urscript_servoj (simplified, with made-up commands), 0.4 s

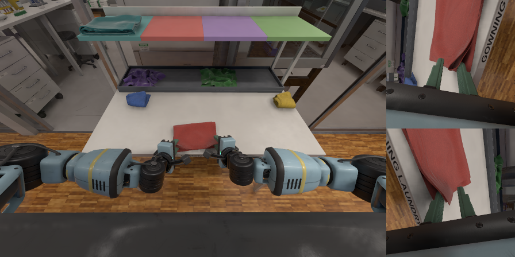R joints 78 39 -95 119 -6 -69 5, 503 -102 836, 82 20 -53, 54 0 84, 26. L joints 84 34 -104 121 -7 -75 12, 483 74 837, 82 -21 -53, -54 1 -84, 26. Torso joints 439. Base. Head 0 52. Camera 171 0 1344, 62 0 -78, 0 -100 0
right: servoj([1.3638, 0.6870, -1.6592, 2.0844, -0.1063, -1.2038, 0.0908])
right: rq_move(194)
left: servoj([1.4692, 0.5988, -1.8147, 2.1068, -0.1138, -1.3016, 0.2040])
left: rq_move(194)
set_torso([0.439])
set_base([0.000, 0.000, 0.0000])
set_head([-0.0012, 0.8992])

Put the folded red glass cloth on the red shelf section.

right: servoj([1.3422, 0.6958, -1.6654, 2.1321, -0.1334, -1.2452, 0.0944])
right: rq_move(185)
left: servoj([1.4644, 0.6035, -1.8384, 2.1530, -0.1365, -1.3465, 0.2189])
left: rq_move(185)
set_head([-0.0005, 0.8976])
